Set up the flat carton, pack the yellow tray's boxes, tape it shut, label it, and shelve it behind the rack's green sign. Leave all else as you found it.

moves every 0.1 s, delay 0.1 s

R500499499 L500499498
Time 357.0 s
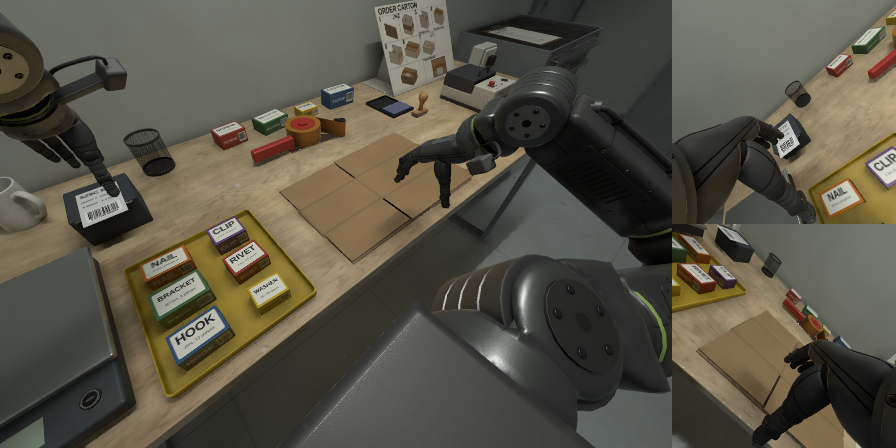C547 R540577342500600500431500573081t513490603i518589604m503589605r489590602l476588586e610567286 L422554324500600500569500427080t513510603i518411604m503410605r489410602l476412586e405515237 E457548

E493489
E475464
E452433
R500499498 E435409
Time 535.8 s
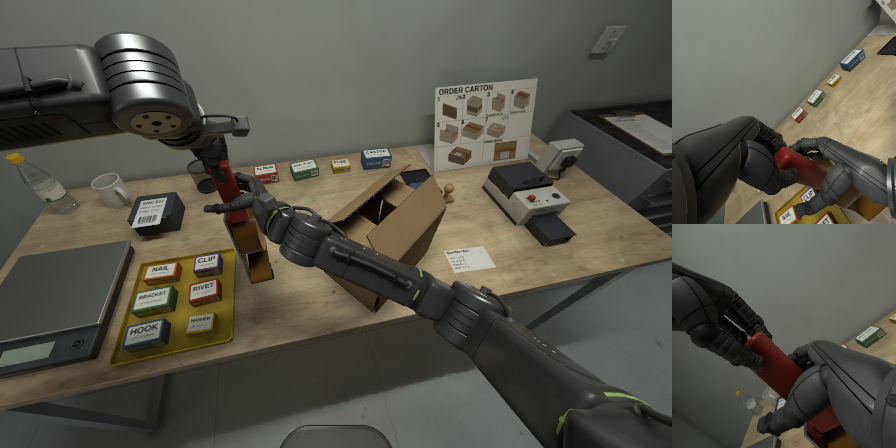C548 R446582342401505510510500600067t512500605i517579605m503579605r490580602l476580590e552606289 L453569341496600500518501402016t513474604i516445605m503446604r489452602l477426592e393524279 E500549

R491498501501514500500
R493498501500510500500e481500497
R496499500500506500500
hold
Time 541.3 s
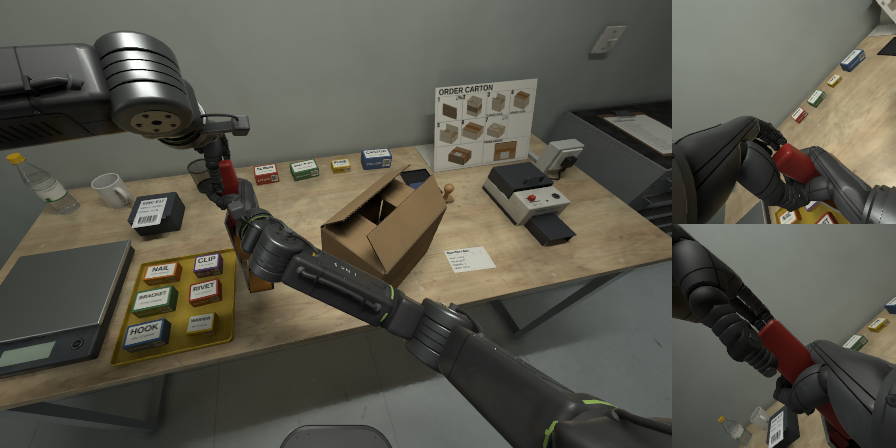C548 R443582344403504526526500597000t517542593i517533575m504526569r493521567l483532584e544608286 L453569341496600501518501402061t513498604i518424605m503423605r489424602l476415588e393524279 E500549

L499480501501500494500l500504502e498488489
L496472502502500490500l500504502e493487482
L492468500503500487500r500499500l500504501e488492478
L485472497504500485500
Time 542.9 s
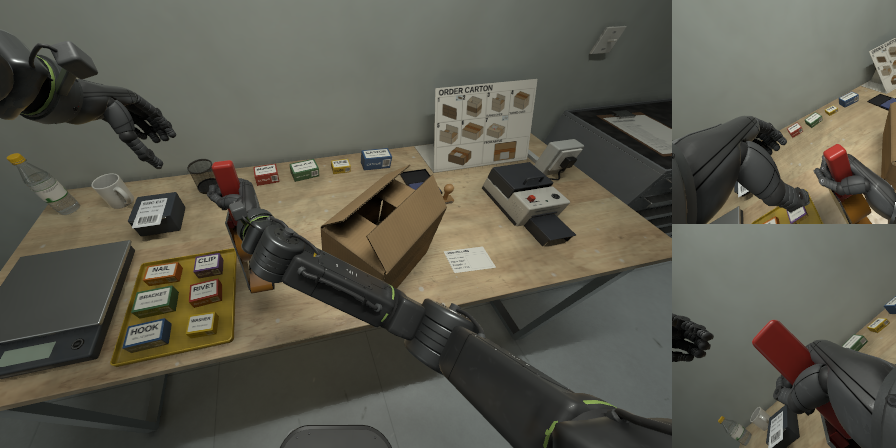C548 R443582344403504526526500597000t517542593i517533575m504526569r493521567l483532584e545608286 L436554338533594509518503402061t513498604i518424605m503423605r489423602l477422591e378535255 E500549

hold
L503500498
hold
hold
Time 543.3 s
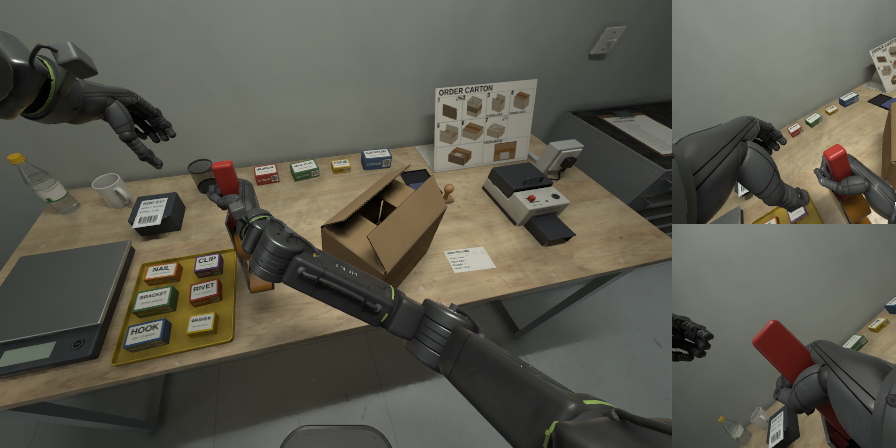C548 R443582344403504526526500597000t517542593i517533575m504526569r493521567l483532584e545608286 L437555338533594509518503402061t513498604i518424605m503423605r489423602l477422591e378534256 E500549

L502499498
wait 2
R503491502500501500500e503491512 L502499498501503501500t500504500i500496500m500496500r500496500l500496498
R506482506500503500500e505483519 L502499497503506502500t500505500i500495500m500495500r500495500l500495498
R511470512501505499500i500496491 L502499497505511503500
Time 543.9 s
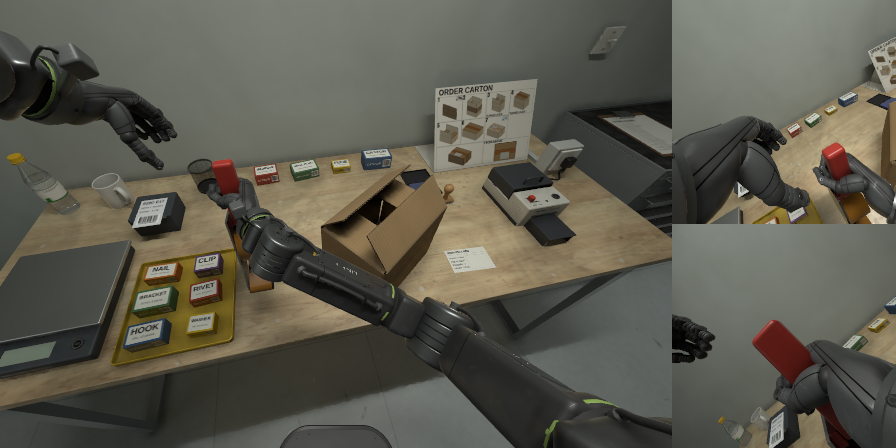C548 R443580345404503527527500596000t517542593i517533575m504526569r493521567l483532584e546606288 L437554337532594509516504401067t513500604i518421605m503420605r489420603l477421590e378535256 E500549

R515461517501506499500e505472526 L503499496507515504500
R519455519501507499500i501496492e507468528 L504500496508517504500
R521453520501507499500i501496492e508466527 L504499495509518505500
R524455521501508499500 L505499495509518504500
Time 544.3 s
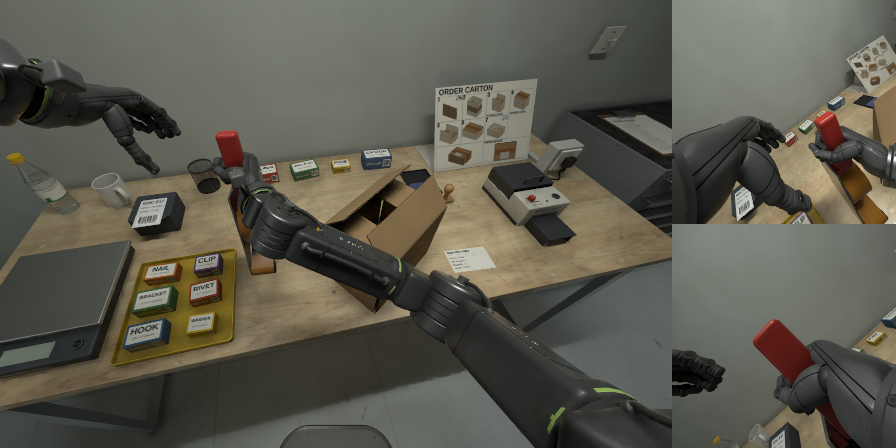C548 R449567352406504534534499594000t518543593i517532572m504526569r493521566l483532584e548597296 L437555337529595511498512401071t513503604i518419605m503418605r489418603l477418589e377537253 E500549

R526457521501508499500e508474518 L506498495509518505500
R528460521501508499500 L507499495509518504500
R529462521502508499500 L508499495509518504500
R530466519502508499500e509481511 L509499495509518504500
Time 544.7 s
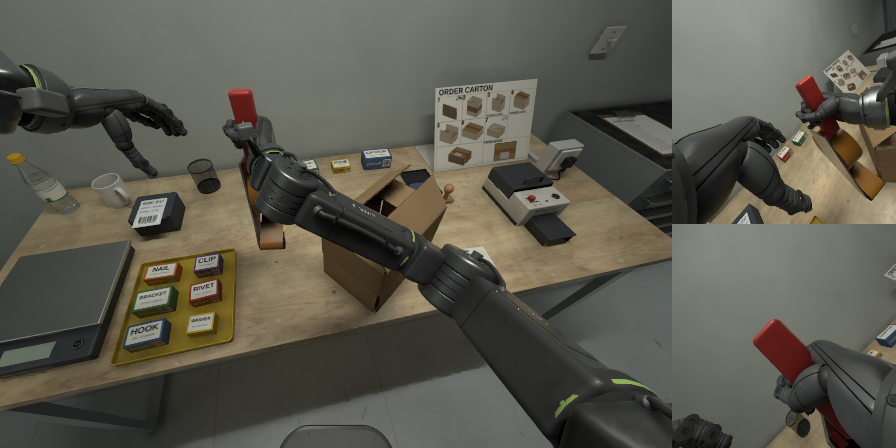C548 R457554359409504542542497591000t518544592i518532571m504526569r493521566l483532584e551589302 L439554336527595515476522405071t513503604i518419605m503418605r489418603l477418589e376540251 E500549

R530469517502508499500 L509499496509518505500
R533471516501509499500e512484509 L509499496509518505500
R536472517501510500500 L509498496509518505500
R540472516501510500500e516485507 L509499496509518504500
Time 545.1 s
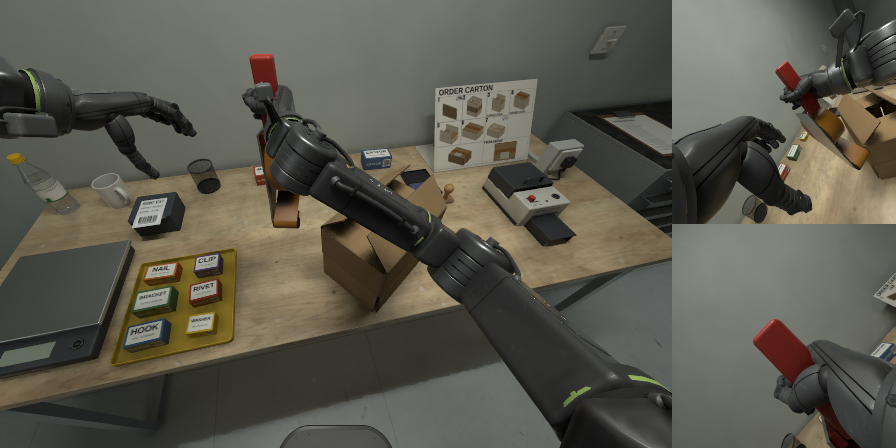C548 R467545366414503551551496586000t518544592i518532571m504526569r493521566l483532584e554584304 L441554335525595519456529415071t513503604i518419605m503418605r489418603l477418589e375541250 E500549

R543472515502510500500 L509499496508518504500
R546474514502510499500 L509500496508518504500
R547477514502511499500e521489503 L510499495509518504500
R548479515501511499500 L512500496509518505500
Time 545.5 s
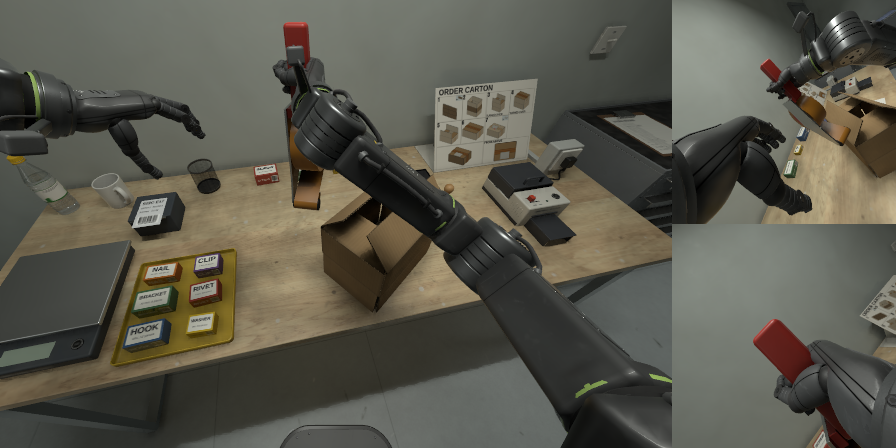C548 R482537372420502560560494580000t518544592i518532571m504526569r493521566l483532584e561581306 L444554334525594523438534429071t513503604i518419605m503418605r489418603l477418589e375541251 E500549

R549480516502511500500 L513501496509518505500
R550483516502510500500 L516502497509518505500
R550488517502510500500 L517504498509518504500e503494509
R549491519501510499500 L520505498508518504500
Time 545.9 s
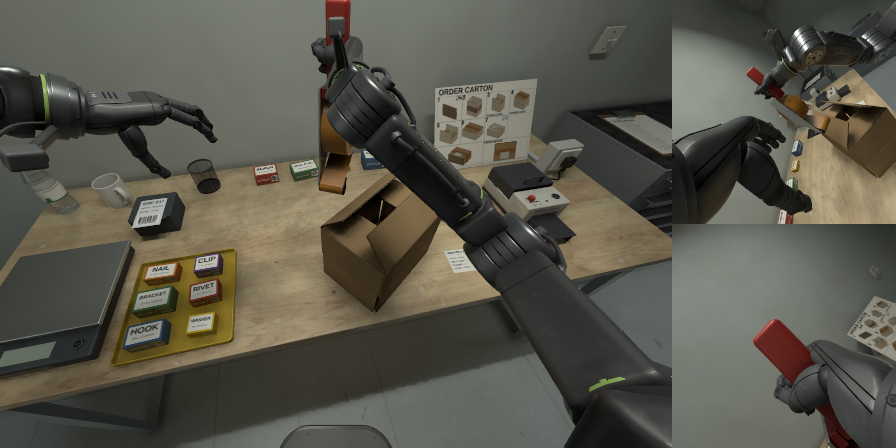C548 R498532378428501569569492572000t518544592i518532571m504526569r493521566l483532584e568579305 L448555334525593528423537447071t513503604i518419605m503418605r489418603l477418589e376541253 E500549

R548494521501511499500 L523506498508518504500
R549495522501511499500 L526508498508518505500
R551497522501511500500 L529510497509518505500
R554497522502510500500e520498495 L531512498509518504500
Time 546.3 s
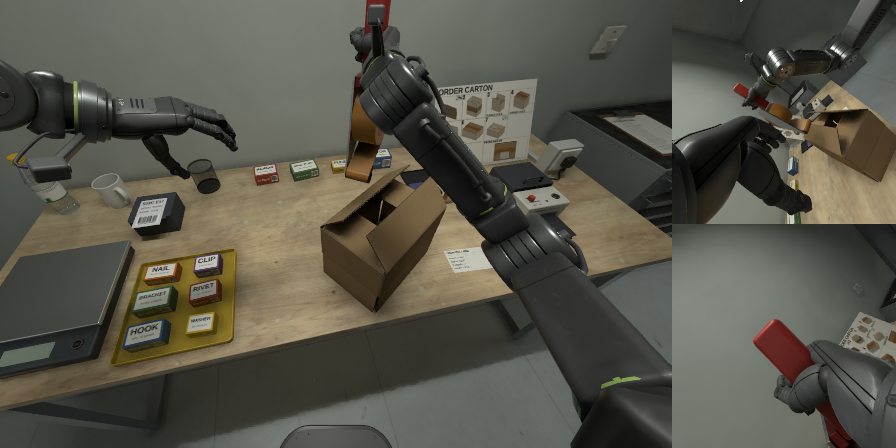C548 R514530386436500577577491563000t518544592i518532571m504526569r493521566l483532584e573579304 L456558334526591531413536467071t513503604i518419605m503418605r489418603l477418589e377539258 E500549

R555498522502510500500 L533514498509518504500
R555499522502510499500e519495496 L535515499509518504500
R553501523501511499500 L536516500509518505500
R552500524501511499500e513494498 L538517501509518505500
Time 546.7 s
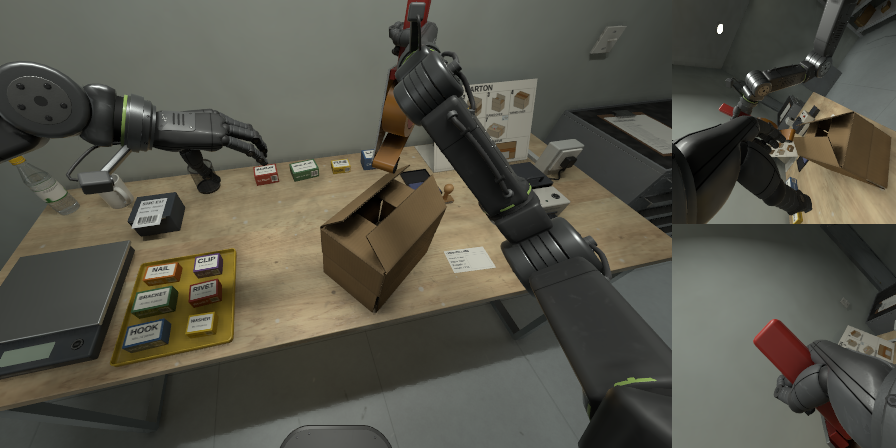C548 R531530394445498584583490554000t518544592i518532571m504526569r493521566l483532584e580578303 L467563334529589534406534490071t513503604i518419605m503418605r489418603l477418589e381537266 E500549

R551499523501511500500 L539518502509518505500e520497535
R549498520501510500500 L540519502509518504500
R546498517502510500500 L540519502509518504500
R542497515502510499500e504493500 L540519502509518504500
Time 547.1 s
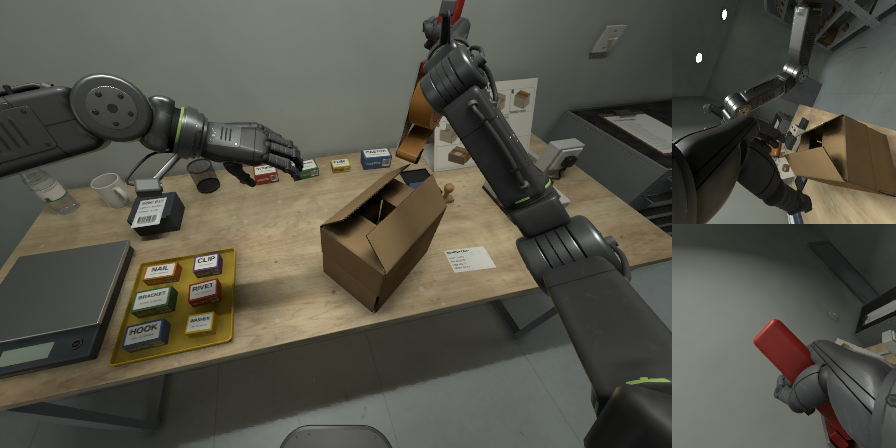C548 R548530402456497590589489544000t518544592i518532571m504526569r493521566l483532584e583576302 L480569335531588537405528513071t513503604i518419605m503418605r489418603l477418589e387537277 E500549

R536499514501510499500 L540519502509518504500
R529506511501508499500 L541519503509518504500
R523517509 L542519504509518504500e534507536
R518532507500502500500e505513493 L542519504509518504500
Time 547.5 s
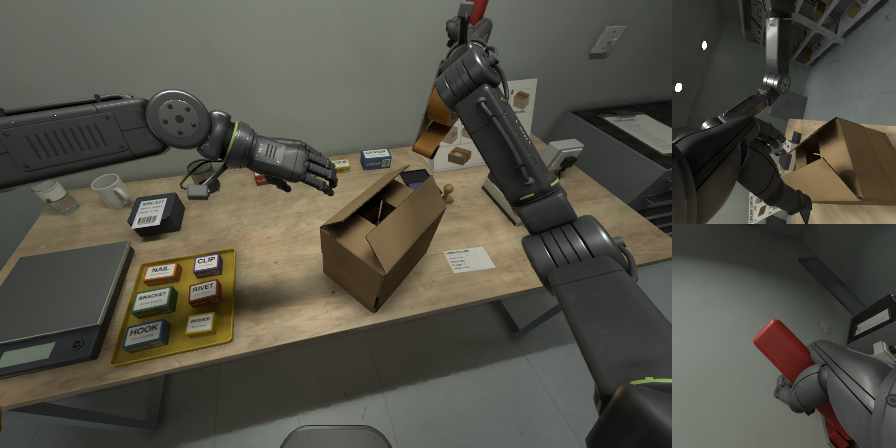C548 R559532407464496593593488535000t518544592i518532571m504526569r493521566l483532584e584576301 L493576337535585539409521535071t513503604i518419605m503418605r489418603l477418589e396539289 E500549

R515544505 L541518504509518505500
R511544503 L539518504509518505500
R507537501499500500500 L537518505509518504500
R504522499 L536519504509517504500
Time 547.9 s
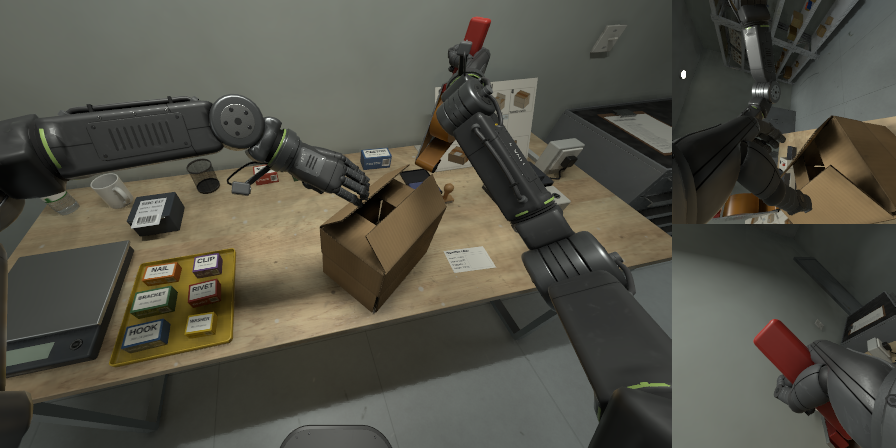C548 R563546409464495593593488535000t518544592i518532571m504526569r493521566l483532584e585582298 L506582339538584539417512555071t513503604i518419605m503418605r489418603l477418589e408542298 E500549

R500510498 L535519506508515503500e540513523
R499502498 L534519513506511502500
L532519522
L526517524
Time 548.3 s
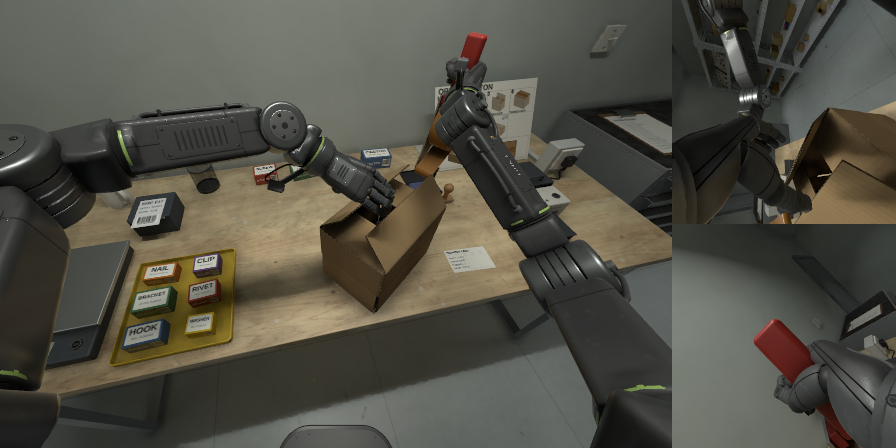C548 R563549409464496593593488535000t518544592i518532571m504526569r493521566l483532584e585584297 L518589344541582539426505567071t513503604i518419605m503418605r489418603l477418589e421546306 E500549

L519513521
L510508513
hold
hold
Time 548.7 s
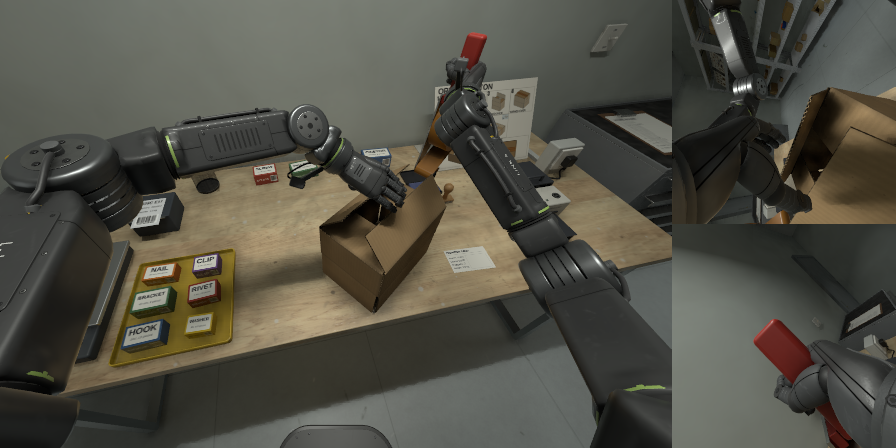C548 R563549409464496593593488535000t518544592i518532571m504526569r493521566l483532584e585584297 L523592349541582539426505567071t513503604i518419605m503418605r489418603l477418589e428550308 E500549

hold
hold
hold
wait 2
R498497497 L497499499
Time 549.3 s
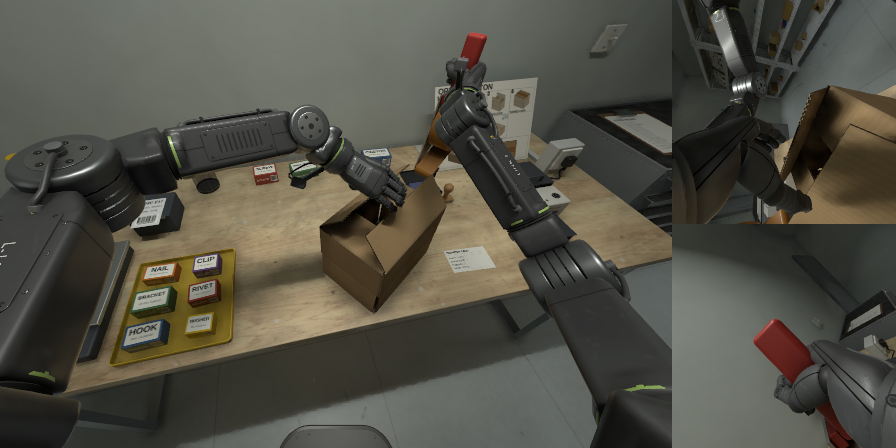C548 R563549409464496593593488535000t518544592i518532571m504526569r493521566l483532584e585584297 L523592350541582540426505567071t513503604i518419605m503418605r489418603l477418589e428550308 E500549

hold
hold
hold
hold
L501502496
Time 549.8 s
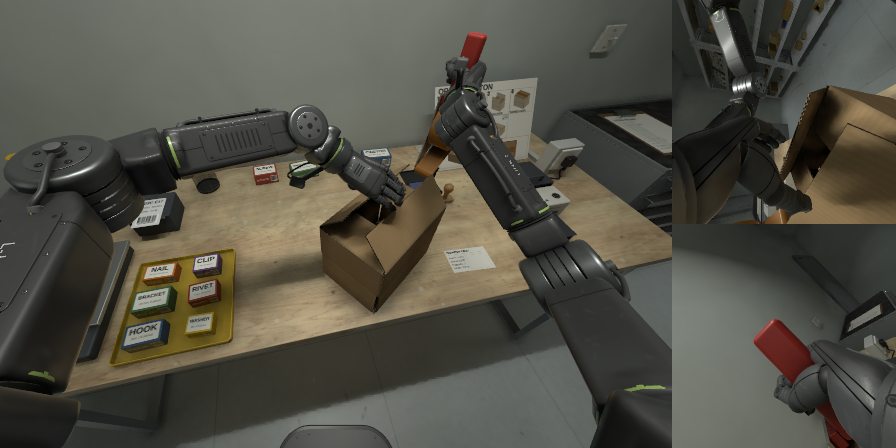C548 R563549409464496593593488535000t518544592i518532571m504526569r493521566l483532584e585584297 L523592350541582540426505567071t513503604i518419605m503418605r489418603l477418589e428550308 E500549

L503506494
L504511494e505503502
L503515495
L501517497
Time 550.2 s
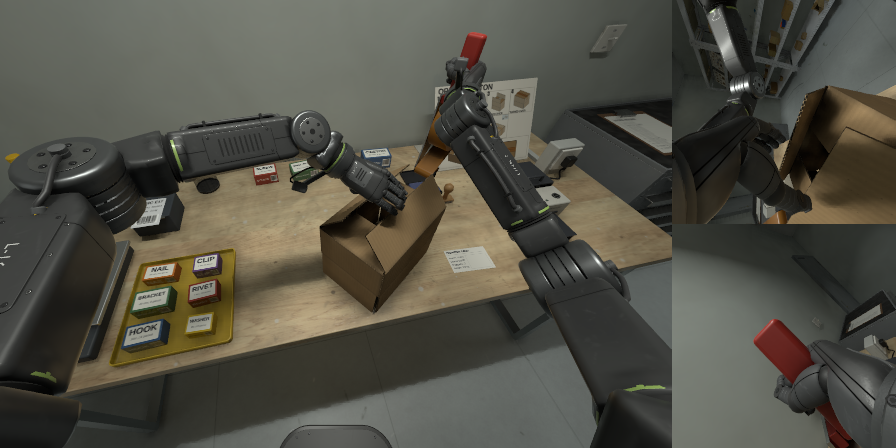C548 R563549409464496593593488535000t518544592i518532571m504526569r493521566l483532584e585584297 L524596349541582540426505567071t513503604i518419605m503418605r489418603l477418589e429551308 E500549

L499519498
L498520499
L498520500
L499521500t501500501
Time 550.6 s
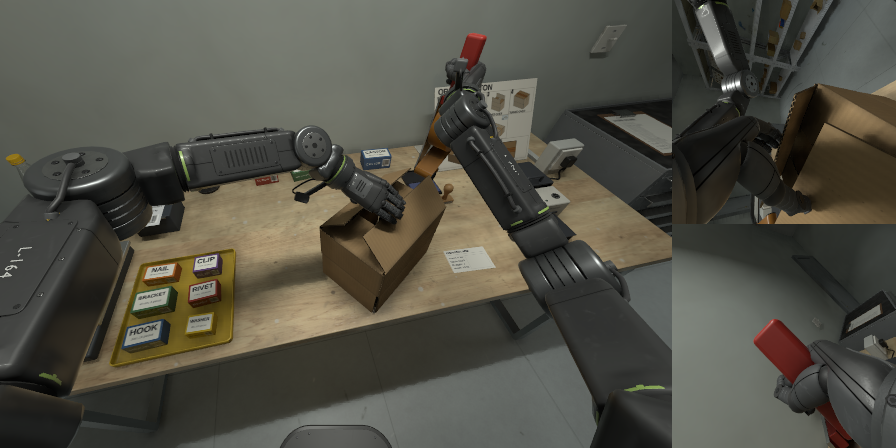C548 R563549409464496593593488535000t518544592i518532571m504526569r493521566l483532584e585584297 L524602349542582539426505567072t511503604i517418605m503418605r489418603l477418589e429555308 E500549

L499521500i501501501
L499521499
L499520499t503499500
L499518499t504499500
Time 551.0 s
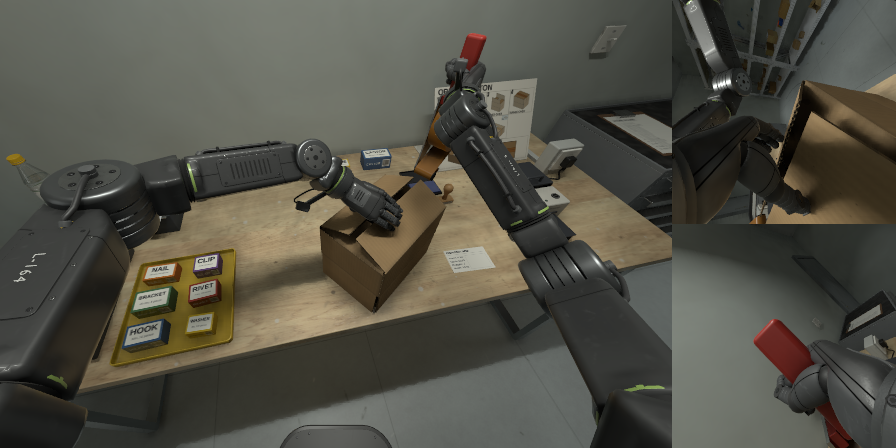C548 R563549409464496593593488535000t518544592i518532571m504526569r493521566l483532584e585584297 L524608350542582540426505567072t510503605i516418605m503418605r489418603l477418589e429559309 E500549

L499515500500500501500i502502501
L499511500t506501501
hold
Rl501499499 Lt507502500i503502500
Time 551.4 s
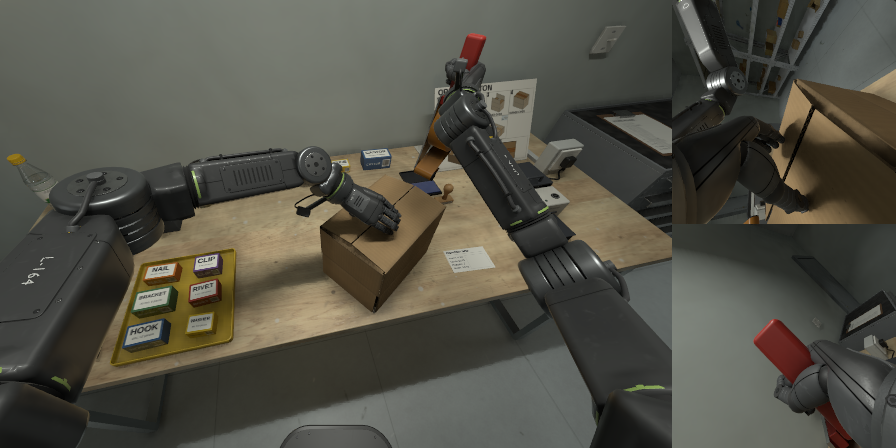C548 R563549409464496593593488535000t518544592i518532571m504526569r493521566l483532584e585584298 L524611350542582540426505567070t509502605i516418606m503418605r489418603l477418589e430561309 E500549

Rl502497498 Lt506502500i503499500
Rl503496497 Lt504497500i502501500m500502500
Rl502496496 Lt503491501i501504501m500503500
R499500499 L500505499t503492501e504500501
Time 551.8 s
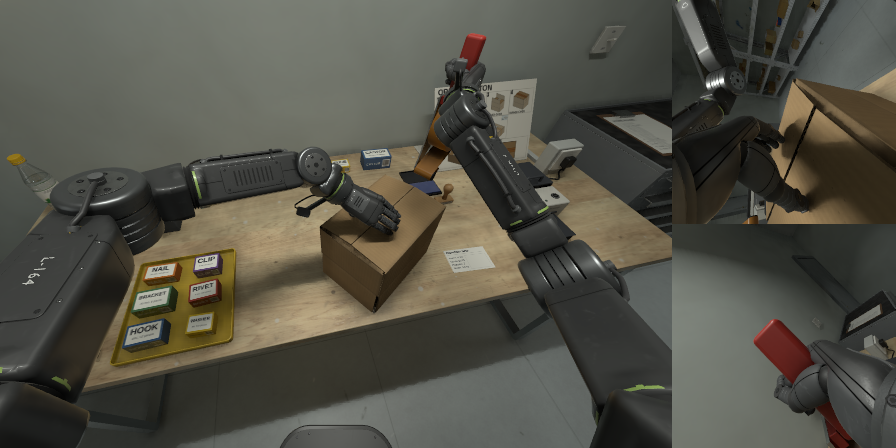C548 R563549409464496593593488535000t518544592i518532571m504526569r493521566l484529582e585584298 L524611350541582540426505567069t509501605i516417605m503420605r489418603l477418589e430561309 E500549

R500502499l502499498 L501506499t503494501m500501500
R500506498 L501507499501500501500t504497501i502504501m500499501
R500510497 L501508499t504499500
R499513497500500499500e502506497 Lt504500500i502503500m500499500
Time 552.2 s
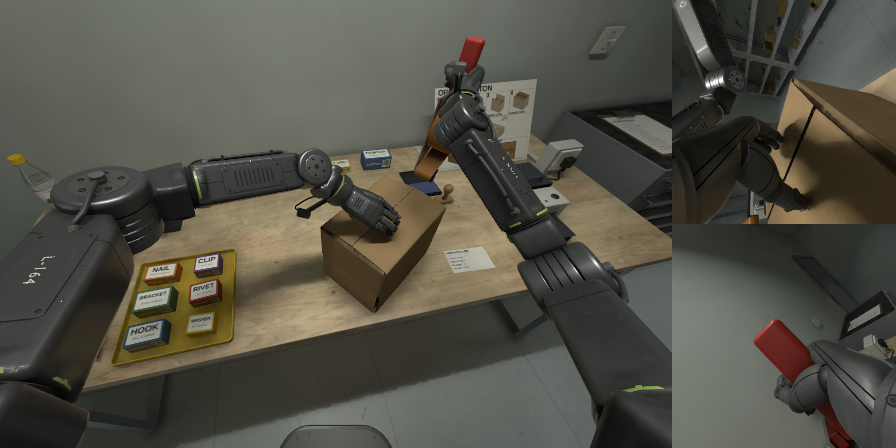C548 R563551409464496593593488535000t518544592i518532571m504526569r493521566l484529580e585585297 L524612350541582540426504567069t508500605i515417605m503420606r489418603l477418589e430560309 E500549

R498514497 L501507499500500501500i502502500
R497515497
R497515497499500499500 L500506500t505500501m500499500
R497515497 L500505500500500501500
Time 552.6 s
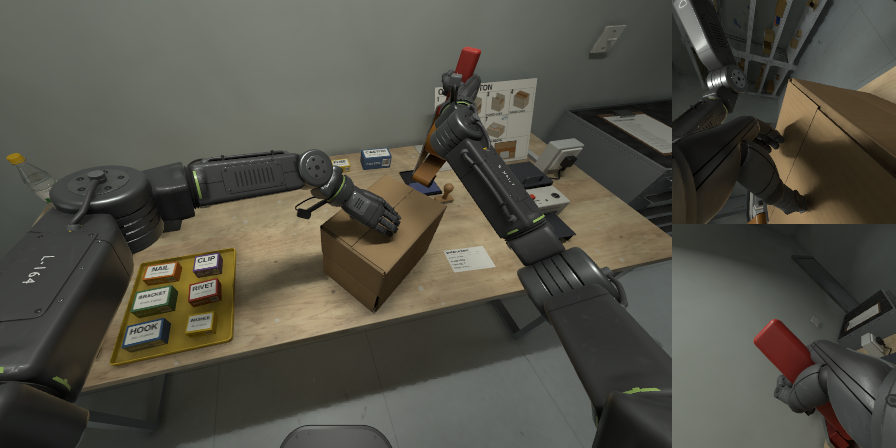C548 R562556408464496593593487535000t518544592i518532571m504526569r493521566l484529581e585587296 L524612350541582540426504567069t508501604i515418605m503420605r489418603l477418589e430560309 E500549

R498516496 Lt505501500
R498516496e493513494
R498517495
R497517495
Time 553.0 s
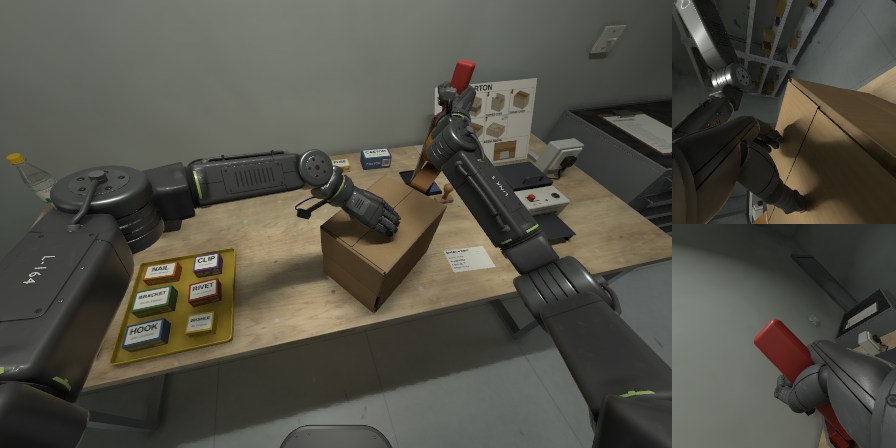C548 R561561407464496593593487535000t518544592i518532571m504526569r493521566l484529580e584591294 L524612350541582540426504567070t508501604i515418605m503419605r489418603l477418589e430560309 E500549

R496516495
R495513495
R494510495 Li503501501
R492505493
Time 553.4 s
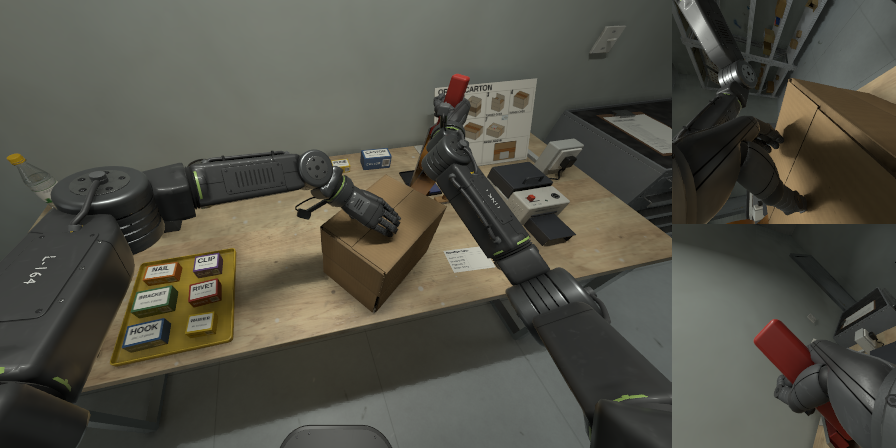C548 R560567406464496593593487535000t518544592i518532571m504526569r493521566l484529580e583595292 L524612350541582540426504567070t508501604i515418605m503419605r489418603l477418589e430560309 E500549

R491502491
R491501490
R492501491
R494500493
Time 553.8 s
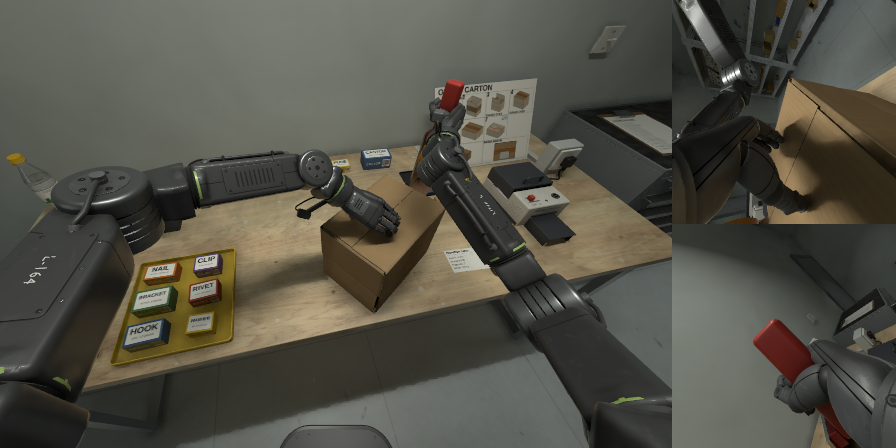C548 R557567403464496593593487535000t518544592i518532571m504526569r493521566l484529581e582597290 L524612350541582540426504567069t508501604i515418605m503419605r489418603l477418589e430560309 E500549

hold
hold
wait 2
R498499498
R496497497
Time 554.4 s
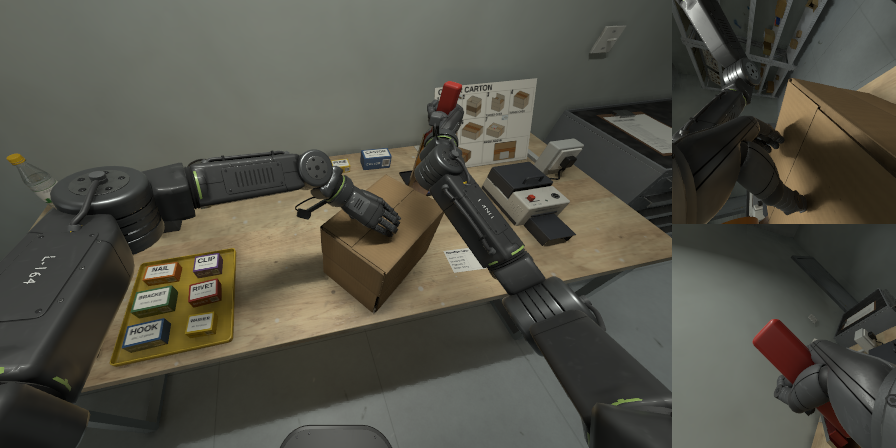C548 R556567402464495593592486535000t518544592i518532571m504526569r493521566l484529581e582597290 L524612350541582540426504567069t508501604i515418605m503419605r489418603l477418589e430560309 E500549

R496494497
R498491497
R499488498
R500486498
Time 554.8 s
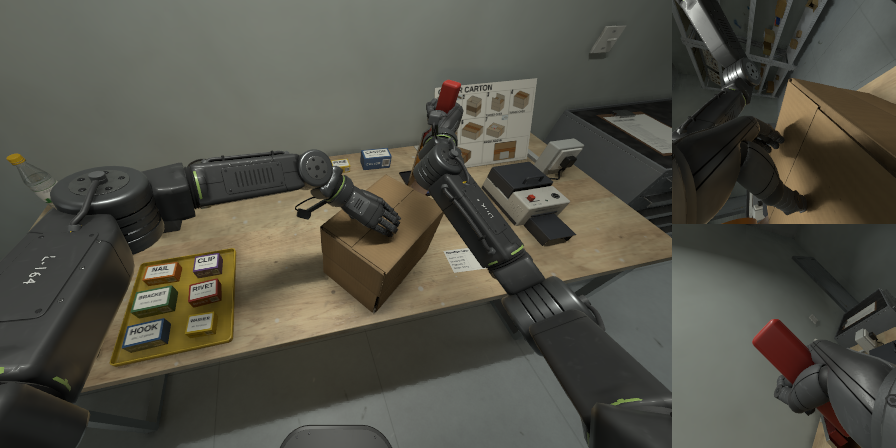C548 R556566401464495593592485535000t517544592i518532571m504526569r493521566l484529581e582597290 L524612350541582540426504567069t508501604i515418605m503419605r489418603l477418589e430560309 E500549

R499485498
R499485497498500501500
R498485497
R498485497499501501500
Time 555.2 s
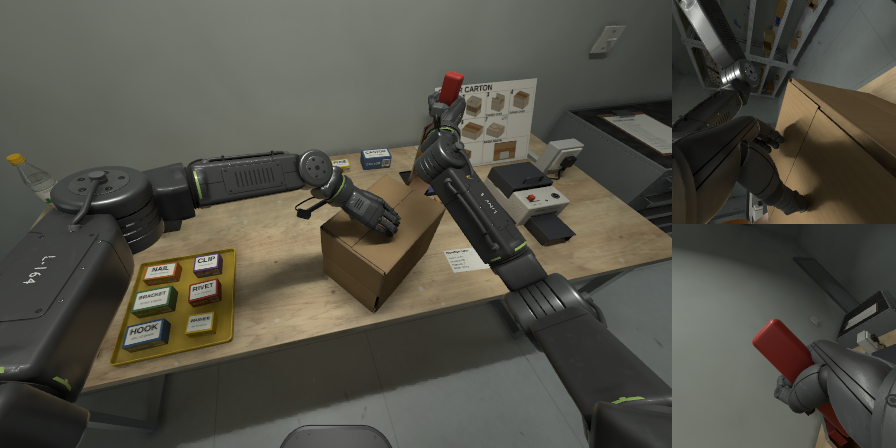C548 R555562401463495593592485536000t517544592i518532571m504526569r493521566l484529581e583596291 L524612350541582540426504567069t508501604i515418605m503419605r489418603l477418589e430560309 E500549

R497484498499501501500
R496485498499501500500
R495484496499501500500e500493506
R493485493499501500500
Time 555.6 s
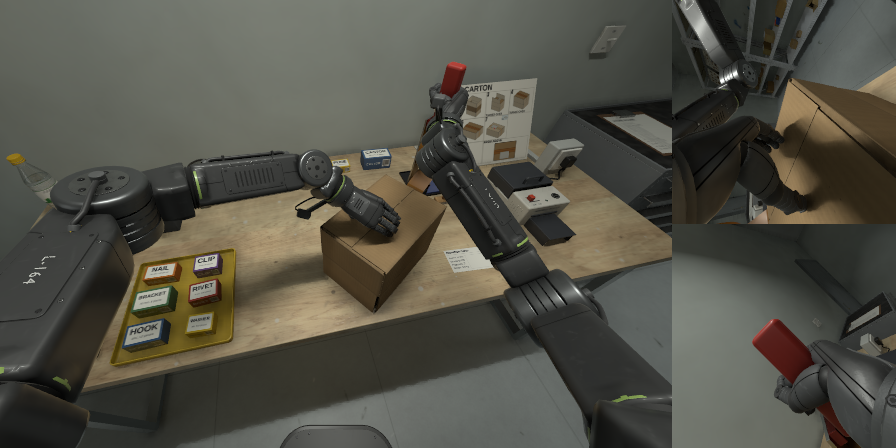C548 R555557400463494593592484535000t517544592i518532571m504526569r493521566l484529581e582594292 L524612350541582540426504567069t508501604i515418605m503419605r489418603l477418589e430560309 E500549

R490486488500501499500
R486490484501500499500
R484493483502500498500
R484496483502500498500
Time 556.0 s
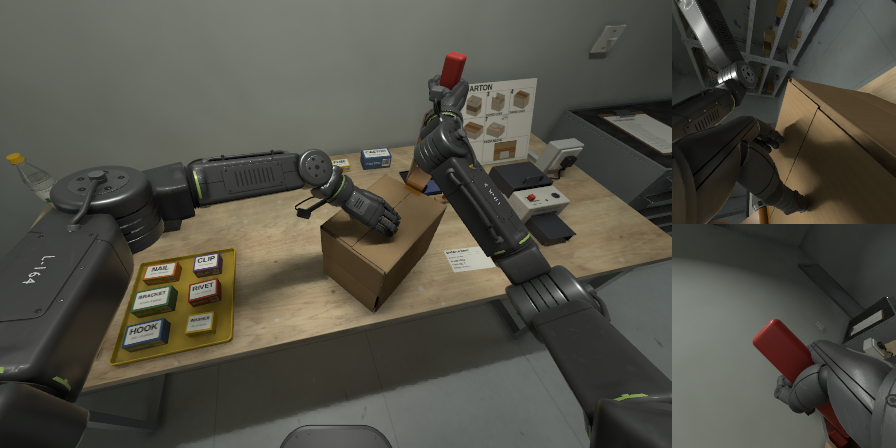C548 R551552397463493593592481535000t517544592i518532571m504527569r493521566l484529581e583594292 L524612350541582540426504567070t508501604i515418605m503419605r489418603l477418589e430560309 E500549

R485498484502500498500
R486497485503500497500l503499498e497504497
R486498484503500497500
R485497484503500497500
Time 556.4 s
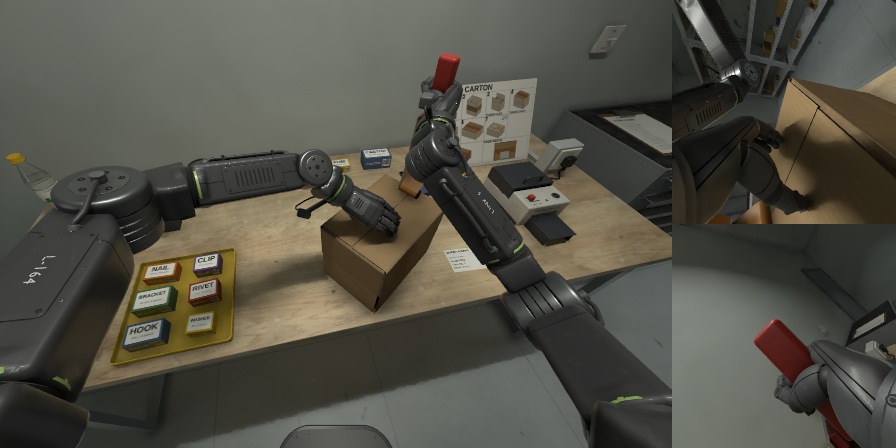C548 R546552392463491593591477534000t518544592i518532571m504527569r493520566l484528580e582597291 L524612350541582540426504567069t508500604i515417605m503419605r489418603l477418589e431560309 E500549

R485498484503500497500
R485498484503500497500
R485498483503500497500e498505497
R485498482503500497500
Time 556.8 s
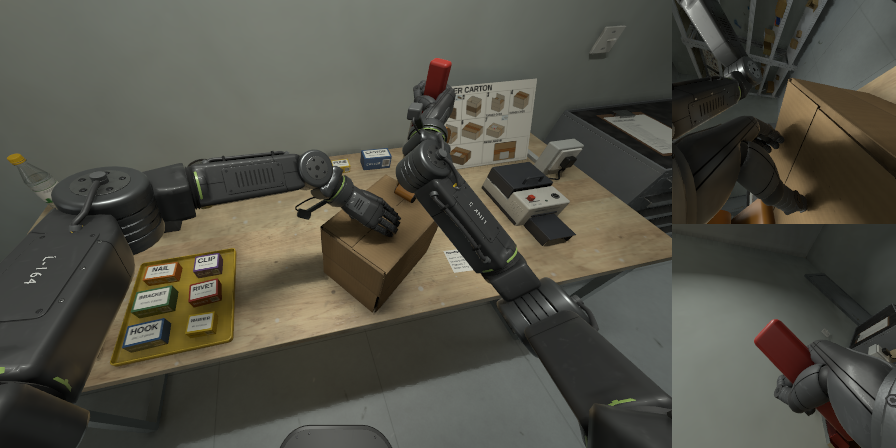C548 R542552387463489592591474533000t518544592i518532571m504527569r493520566l484528580e580599290 L524612350541582540426504567069t508501604i515417605m503419605r489418603l477418589e431561309 E500549

R484498482503500497500
R484499482503500497500l504498497
R487499485503500497500l504497496
R491499488502500497500l504497495
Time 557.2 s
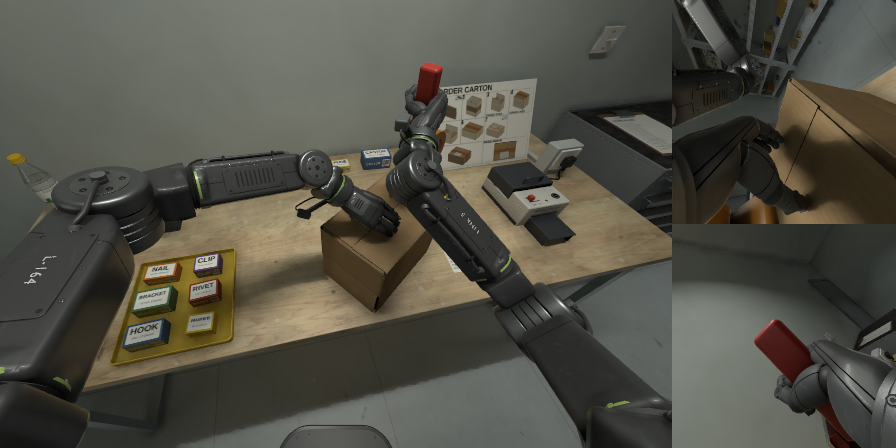C548 R536552381463487592590470532000t518544592i518532571m504527569r493520565l484527579e579601288 L524612350541582540426504567069t508500604i515417605m503419605r489418603l477418589e431560309 E500549

Rl505497495
Rl504497495
Rl504498497
R500499499
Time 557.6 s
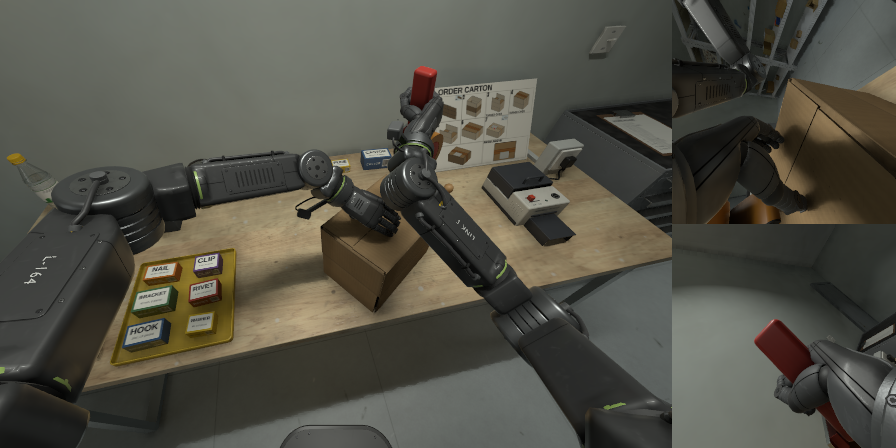C548 R535551378463486592589468531000t518544592i518532571m504527569r493520565l485525576e579602288 L524612350541582540426504567070t508500604i515417605m503419605r489418603l477418589e431560309 E500549

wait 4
R501500500500500499500
R501500501
hold
hold
hold
